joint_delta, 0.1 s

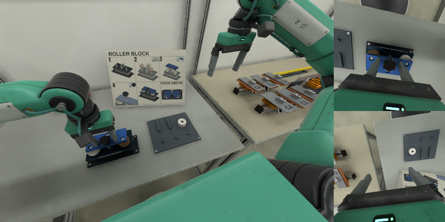R joints 120 70 -85 114 -66 115 -130, 436 -380 265, 0 0 -100, 0 100 0, 110. L joints 103 37 -89 130 -76 91 -89, 395 104 105, 1 1 -100, 5 100 1, 54. Torso joints 530. Base. Camera 130 -30 463, 65 -25 -72, -36 -93 0

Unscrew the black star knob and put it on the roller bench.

L498502501500500497498460 B500500500
